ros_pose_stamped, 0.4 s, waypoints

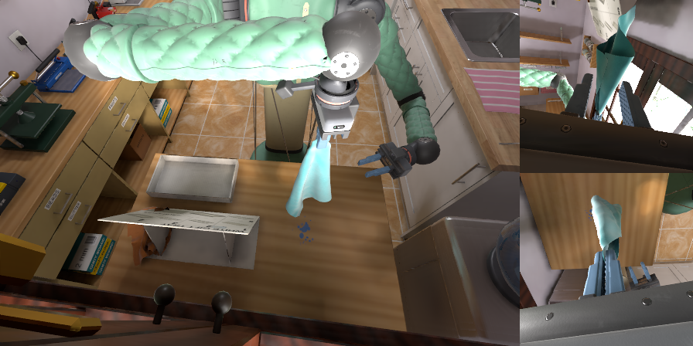R 685 93 460, 0 0 -100, -98 -18 0, 2. L 580 275 214, 39 -92 0, 92 39 0, 36. Base. Camera 1025 20 868, -52 -10 -85, -11 99 -5
right_pose: {position: {x: 0.6852, y: 0.0934, z: 0.4596}, orientation: {x: 0.767, y: -0.642, z: 0.000, w: 0.002}}
right_gripper: {position: 0.0018}
left_pose: {position: {x: 0.5799, y: 0.2746, z: 0.2143}, orientation: {x: 0.390, y: 0.589, z: -0.392, w: 0.590}}
left_gripper: {position: 0.0359}
base: {forward: 0.0000, left: 0.0000, turn_left: 0.000}

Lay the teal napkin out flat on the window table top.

right_pose: {position: {x: 0.6864, y: 0.0932, z: 0.4583}, orientation: {x: 0.766, y: -0.643, z: -0.001, w: 0.002}}
right_gripper: {position: 0.0000}
left_pose: {position: {x: 0.6113, y: 0.2193, z: 0.2298}, orientation: {x: 0.470, y: 0.527, z: -0.470, w: 0.529}}
left_gripper: {position: 0.0339}
